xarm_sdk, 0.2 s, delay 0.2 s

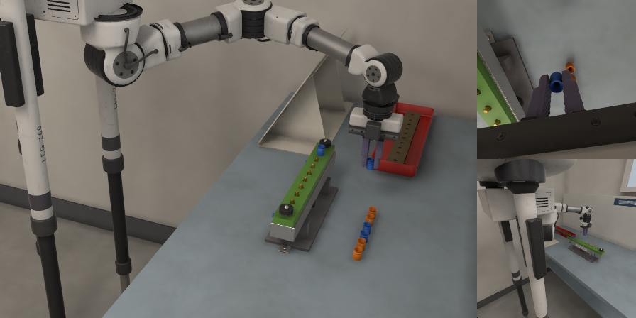R 804 157 126, 1 1 -100, 100 -2 1, 17. Base. Camera 921 -1127 797, -29 83 -47, 94 34 3
arm.set_servo_cartesian([803.9, 156.7, 126.4, 179.3, -0.6, 88.7])
arm.set_gripper_position(130)
base.move(0.0, 0.0, 0.0)

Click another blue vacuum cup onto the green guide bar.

arm.set_servo_cartesian([712.3, 158.8, 152.4, 179.7, -0.4, 88.8])
arm.set_gripper_position(0)
base.move(0.1, 0.2, 0.0)
